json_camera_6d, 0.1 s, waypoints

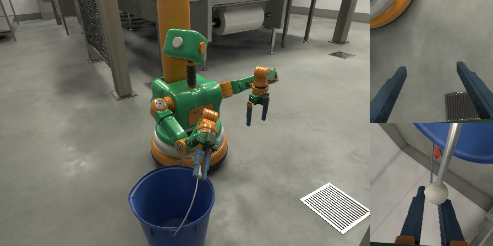R 44 157 754, -18 78 -60, 83 44 33, 18. L 329 -11 1160, 4 85 52, 88 -28 39, 80. Camera 893, -4 -85 -52
{"right": {"position": [0.044, 0.157, 0.754], "rotation": [-0.523, 0.445, 0.727, 0.834, 0.443, 0.329], "gripper": 0.018}, "left": {"position": [0.329, -0.011, 1.160], "rotation": [-0.479, -0.438, 0.760, 0.877, -0.282, 0.390], "gripper": 0.080}}

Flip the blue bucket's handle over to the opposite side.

{"right": {"position": [0.001, 0.142, 0.743], "rotation": [-0.265, 0.537, 0.801, 0.962, 0.198, 0.186], "gripper": 0.015}, "left": {"position": [0.329, -0.012, 1.160], "rotation": [-0.479, -0.437, 0.761, 0.877, -0.283, 0.389], "gripper": 0.080}}
